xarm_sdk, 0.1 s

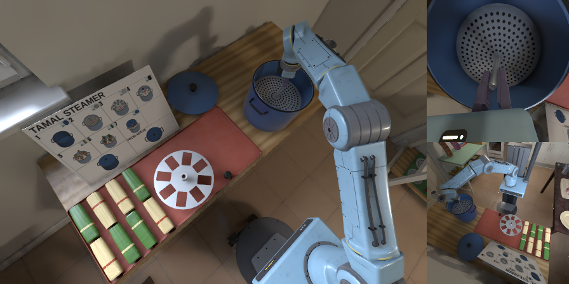R 621 -339 1038, -17 -12 -98, -58 82 0, 11. Base. Camera 457 237 1655, 23 -30 -93, -65 -76 8
arm.set_servo_cartesian([621.4, -338.7, 1037.7, 179.8, -12.2, -144.8])
arm.set_gripper_position(132)
base.move(0.0, 0.0, 0.0)

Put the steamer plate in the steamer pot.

arm.set_servo_cartesian([621.4, -338.7, 1013.7, 180.0, -12.2, -144.9])
arm.set_gripper_position(3)
base.move(-0.2, 0.0, 0.0)
